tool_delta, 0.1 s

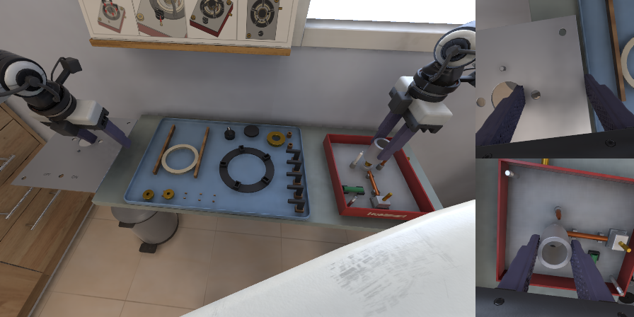R 374 415 361, 0 100 0, -8 0 -100, 43. L -351 428 394, 3 95 31, 99 0 -10, 81. Base. Head -20 52. Camera 518, 0 79 62, 100 0 0

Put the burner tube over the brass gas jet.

R500500501500500500494 L500500498501500500490 B500500500 E500499
